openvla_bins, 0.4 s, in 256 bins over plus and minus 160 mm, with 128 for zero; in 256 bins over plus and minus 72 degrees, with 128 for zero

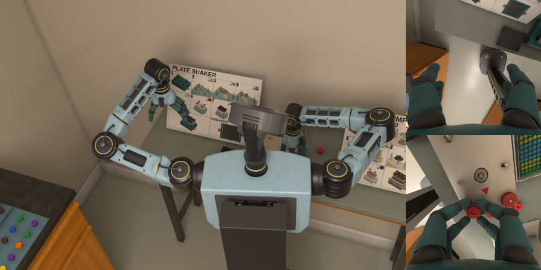R 354 73 1933, 13 66 74, 66 -61 43, 11, tips 18 -14 131, 19 14 131, -19 14 131, -19 -14 131. L -127 -74 1819, 12 66 75, 98 1 -18, 112, tips 19 66 131, 19 -66 131, -19 -66 131, -19 66 131. Base. Camera 1638, -12 -65 -75

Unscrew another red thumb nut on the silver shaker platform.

128 128 127 138 184 192 27 128 128 128 128 128 128 128 128 128 128 128 128 128 128 128 128 128 128 255 128 128 128 128 128 128 128 128 128 128 128 128 128 128 128
